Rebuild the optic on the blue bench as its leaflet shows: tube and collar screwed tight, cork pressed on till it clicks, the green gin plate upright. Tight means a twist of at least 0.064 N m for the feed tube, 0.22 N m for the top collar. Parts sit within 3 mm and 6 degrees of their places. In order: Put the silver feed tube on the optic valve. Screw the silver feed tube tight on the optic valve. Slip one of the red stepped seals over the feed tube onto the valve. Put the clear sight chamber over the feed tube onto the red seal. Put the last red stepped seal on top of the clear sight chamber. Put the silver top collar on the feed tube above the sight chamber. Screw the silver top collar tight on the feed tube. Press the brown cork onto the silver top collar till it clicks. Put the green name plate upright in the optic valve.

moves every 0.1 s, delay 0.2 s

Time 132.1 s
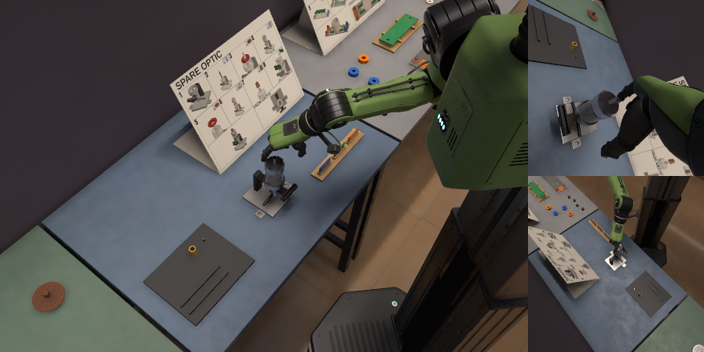C552 R512749457498597526400500492052t512501624i522597626m505540563r490538559e605703475

R501501494508484502500i502501500
R501501495508485502500i502502500
R500501495508485503500i501502500
R500501495508485504500i501501499
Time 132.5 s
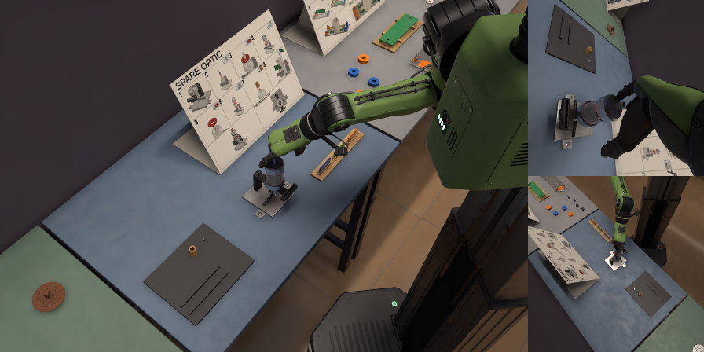C552 R511749455488593536405500469054t512501624i524602625m505540563r490538559e607703474

R500501496508485505500i501501499m500500501
R499502496509485505500
R499502496509485505500i501504499m500500502
R500502496508486506500i502505499
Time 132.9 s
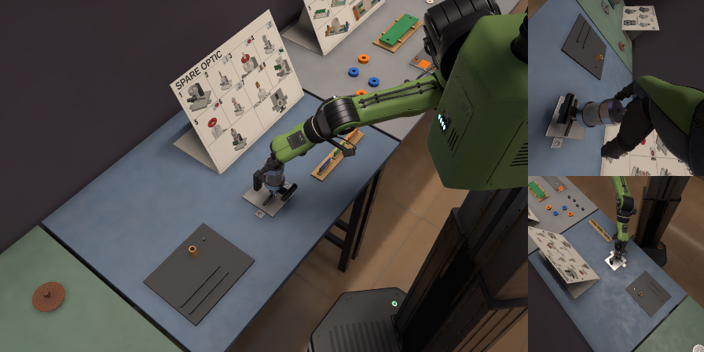C552 R510749454472586543415500447054t512501624i525601626m505540564r490538559e611702472

R499502496508486507500
R499501496508486508500m500500499
R499502496508487509500
R499502496508488509500
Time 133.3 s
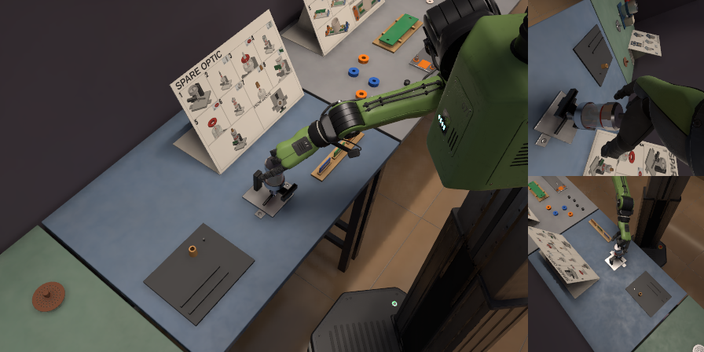C552 R509750452457578546427500432056t512501624i527605625m505540565r490538559e614702472

R498502495507489509500
R498502496506491508500
R499501498504495505500
hold
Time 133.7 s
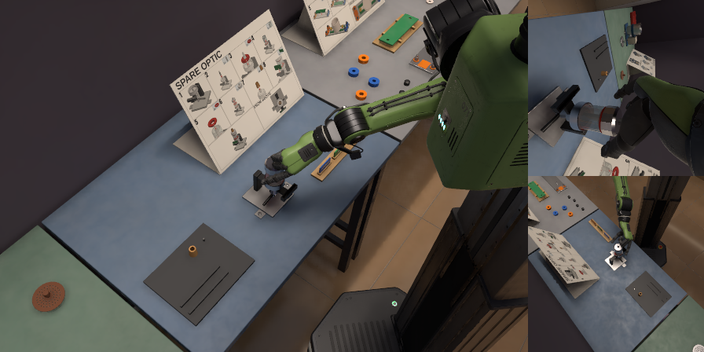C552 R507750451440566545440500420056t512502625i527606624m505540564r490538559e617701471

hold
Rt503502500i491493501m501503510r500502507
Rt503503500i488489501
Rt502503500i490490501r500502506
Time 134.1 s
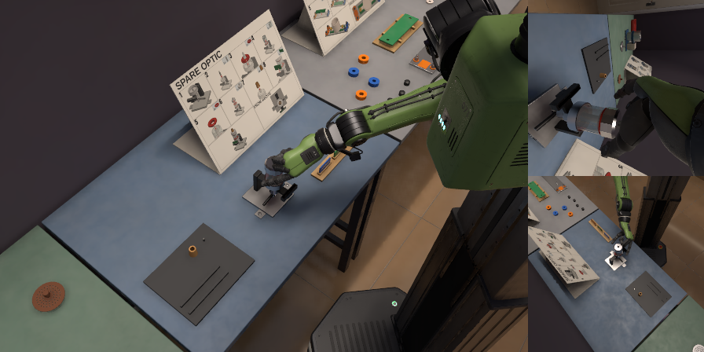C552 R507750450435561544444500417056t512502625i527606624m505540564r490538559e618701470

Rt501504500i496492500
Rt501504500i499494500
Rt500504500i500495500
Rt500504500i500494500
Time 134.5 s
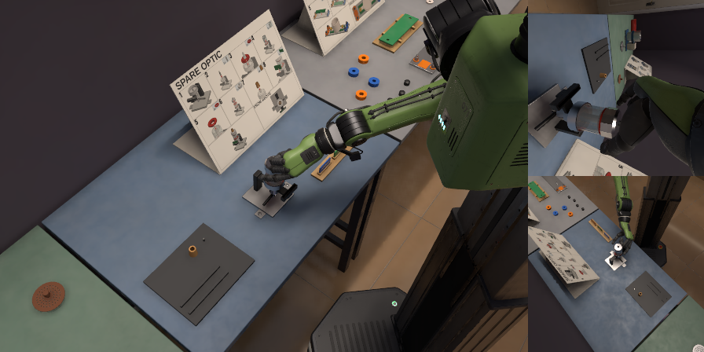C552 R507750450435562544444500417048t515505625i515593625m506543574r490540566e618701470

Ri500494500
R500499500498503498500t500503500i500495500
R499499500496506495500t500503500i500495500
R498498499494509493500t500503500i500495500
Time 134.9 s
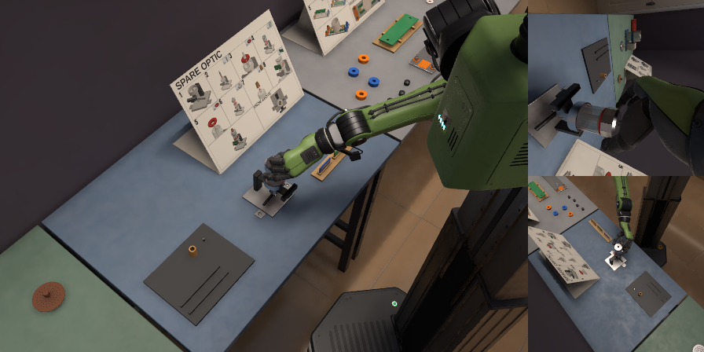C552 R507750450435562544444500417039t515510625i515586625m506543574r490540566e618701470

R497498499493511492500t500503500i500495500
R497498499492512491500t500503500i500495500
R497498500492513491500t500503500i500495500
R498498500492514492500t500499500i500495500
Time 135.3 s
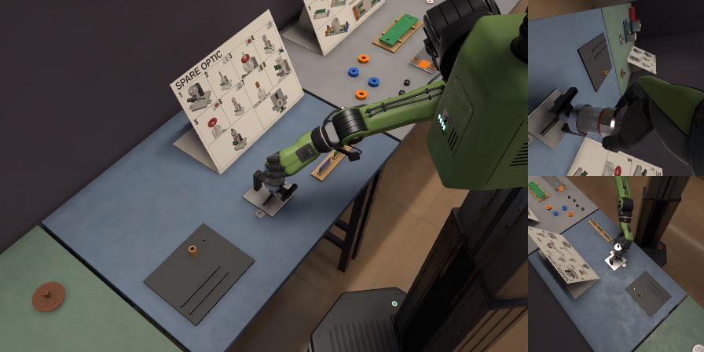C552 R507750450446571546434500425033t515513625i515579625m506543574r490540566e616702469

R498498500491514493500t501503500
R497499501491514494500t501513498i501488498m500500498r500500498
R498499502491514494500t502522496i502481496m500500497r500500497
R498499502491514494500t502524496i502478495m500500497r500500497
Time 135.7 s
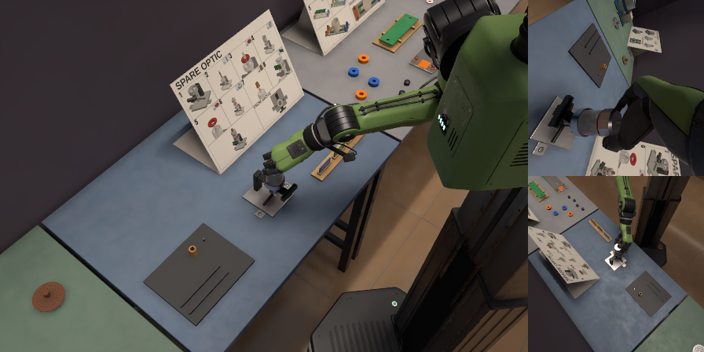C552 R506750450465582545421500439032t515513625i515576626m506543574r490540566e611706467

R497499501491515495500t502525495i502476494m500500497r500500497
R497499502491515496500t503524495m500500497r500500497
R498499502491515496500m500500497r500500497
R498499502491515497500m500500497r500500497
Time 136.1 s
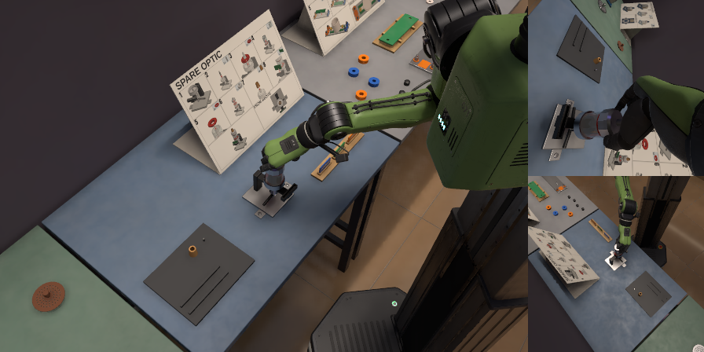C552 R506750450483591539408500460029t514515624i515575625m506543570r490540562e605708465

R498499502491515497500
R498499503491515498500m500500497r500501497
R499499503491516498500
R499499502491516499500
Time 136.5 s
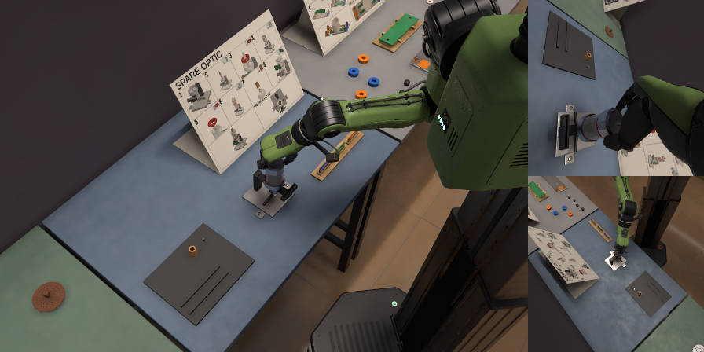C552 R506750450493595530402500478029t514515624i515575625m506543567r490540559e602709465

R499500502491515499500m500501498r500501499
R500500503491515500500
R500500503491516501500
R500500503491516501500t505525495m500501499r499501499
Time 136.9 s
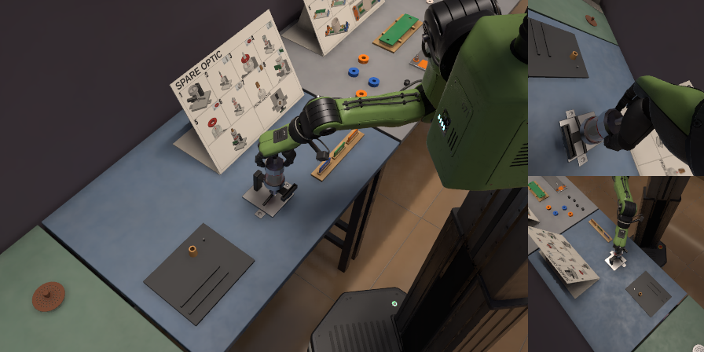C552 R506750451500598518400500500029t513515624i515575625m506544564r490541557e600709466

R500500503491516501500
R501500503491515502500
R501500503490515503500
R501500503490515503500t507525495
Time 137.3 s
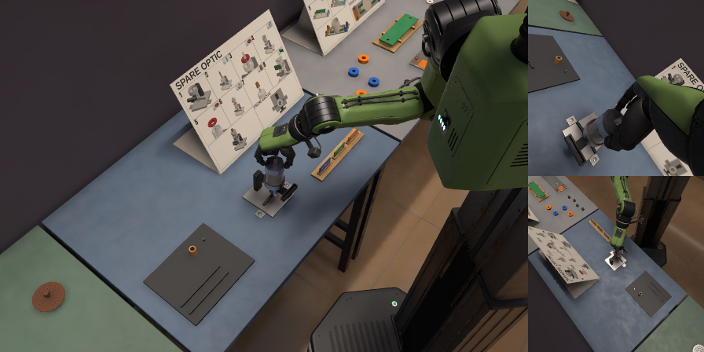C552 R506750451501600505403500523030t512515624i515575625m506545563r489543556e599708468

R502500503491514503500
R502500502492510503500
R501500502494507503500
R501500501
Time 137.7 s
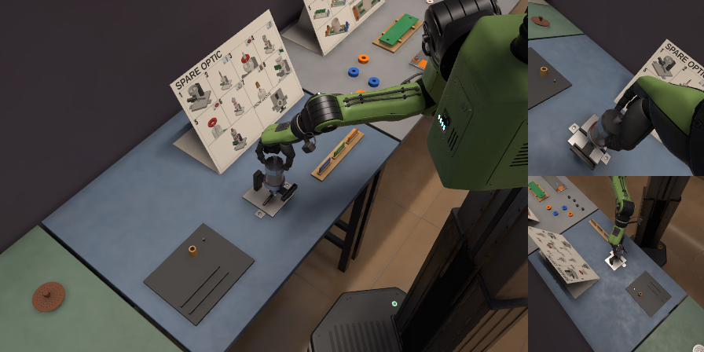C552 R506750451496600491409500542030t512515624i516575625m506545563r489543555e601707470

R501500501499502500500t509525495
hold
hold
Rt504513499i500488498
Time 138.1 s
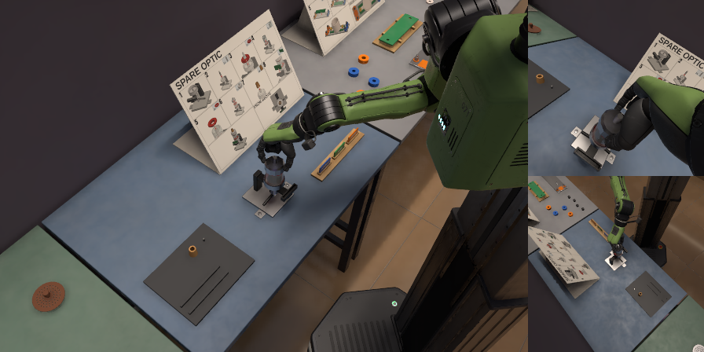C552 R506750451492599486412500547030t512516624i516576625m506545563r489543555e602706471

Rt499500500i500500501
R500499500t499499500i500501500
R500499500500500500500t500497500i500502500
R500500500502497499500t500496500i500502500
R499500500505494497500t501496500i500504500m500499503r500499503
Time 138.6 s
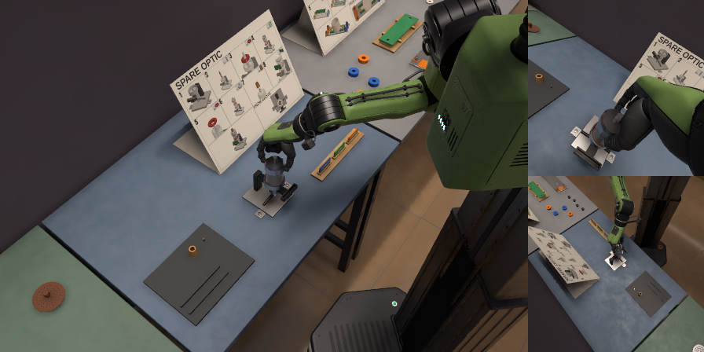C552 R506749451493599486412500548032t512514624i516578626m506545563r489543555e602706471

R499500498508490496500t502498500i500504500m500499506r501498506
R498500497510487496500r501498507
R499500497510485496500t502500500i499501500m500500506r500499506
R499500498510484497500m500500506r500499504
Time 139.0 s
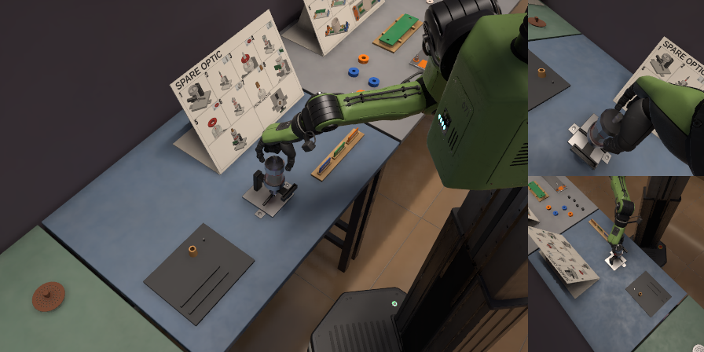C552 R506750451497600493408500540038t513510624i516582626m506544566r490542558e601707470

R500500498510484498500r500500503
R500500498510484498500
R500500497509484499500m500500501r500500501
R500500497509485500500
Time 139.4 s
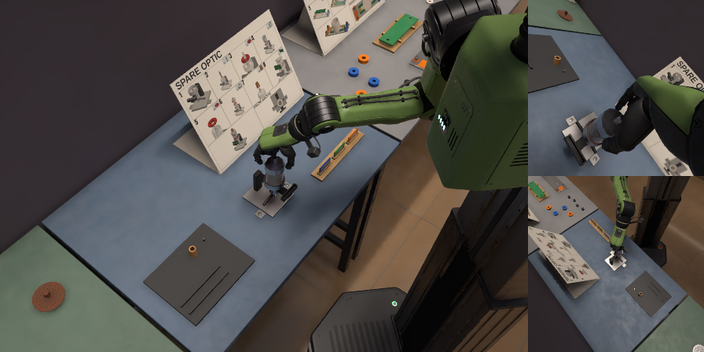C552 R506750451501600508402500518038t514510624i515583626m506544573r490540565e599708467

R501500498507488500500
R501501499505492500500m500499501
R501501499503496500500
hold
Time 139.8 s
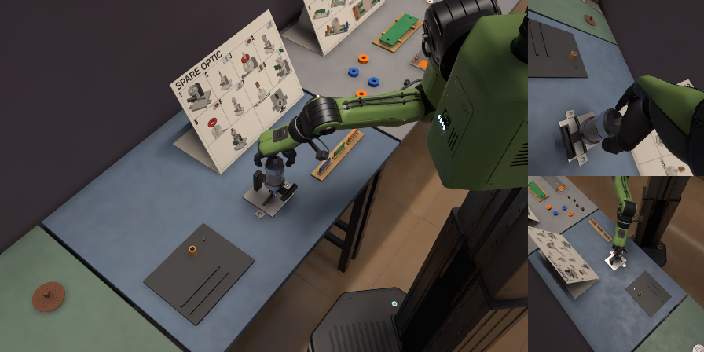C552 R506749451499598520400500497038t514510624i515583626m506544574r490540566e600709466

R500500500500500500500m499500501
hold
Rt500504500i500497500m500500501
R500501500t500505500i500496500
Ri500496500
Rt500504500i500495500
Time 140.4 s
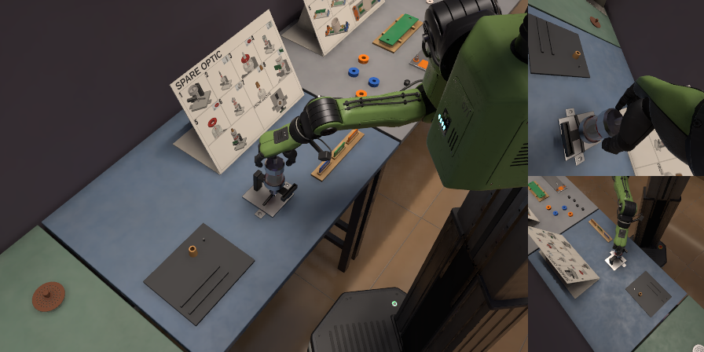C552 R506749451498597522400500493037t514511624i515582626m506543574r490540566e600709466

Rt500499500i500494500
Rt501500500i501498500
Rt501509499i501491498m500500499r500500499
Rt502519497i502482496m500500497r500500497
Rt502524496i503477495m500500497
Ri502478495m500500497r500500497
Rt502524495i502476494m500500497r500500497
Rm500500497
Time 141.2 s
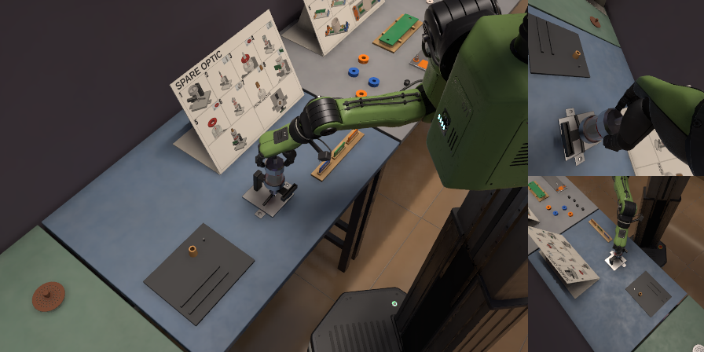C552 R506750451498597522400500493029t514515624i516576625m506543571r490540563e600709466

Rm500500497r500500497
hold
R500500500498504500500m500500497r500501497
R500499501496507500500
R499499502494511500500
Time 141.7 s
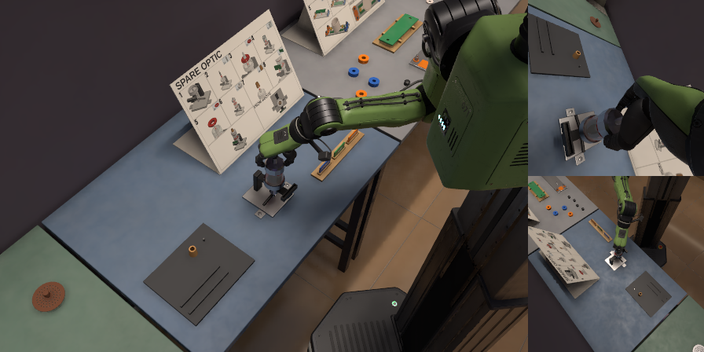C552 R506750451498598522400500494029t514516624i514576625m506543567r490540559e600709466

R499499502492514500500t505524496m500501498r500501499
R500499502491516501500
R500499502490516502500
R501499503490516502500t509524495m500501499r500501499
